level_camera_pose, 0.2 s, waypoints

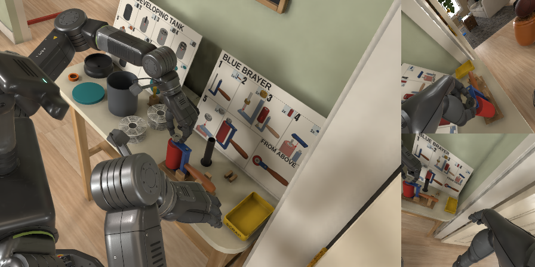R 46 578 327, 0 100 0, 90 0 44, 96, tips 15 -12 123, 21 106 124, 4 106 125, -13 107 122, -28 104 102. L 41 738 687, 0 100 1, -76 0 65, 10, tips 16 -28 124, 17 -62 125, 6 -43 68, -9 -40 60, -21 -39 54. Base. Camera 887, 11 72 69, 99 -15 0
R511645332500600500590500544096t500500500i500500500m500500500r500500500l500500500 L510684422500600501424500565010t500500500i500500500m500500500r500500500l500500500 B500500500

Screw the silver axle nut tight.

L510684422500600500463500593000t500480494i502521492m500500498r500500498l500500499
